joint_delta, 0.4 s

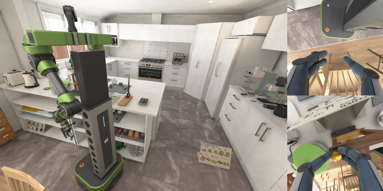R joints 14 51 72 10 -84 167, 758 -363 1229, 0 0 -100, -100 -4 0, 17, tips 0 -17 145, 12 14 145, -12 21 147. L joints -4 -51 116 3 -105 4, 37 219 840, 0 0 -100, -100 0 0, 40, tips 0 29 145, 12 -28 146, -12 -28 146. Torso joints 767. Base. Camera -915 584 1675, 44 -78 -44, -86 -51 4

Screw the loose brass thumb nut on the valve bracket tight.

R535554387739396115513t500492500i500508501m500506500 L502500500499500498501t500500500i500501500m500501500 B500500500
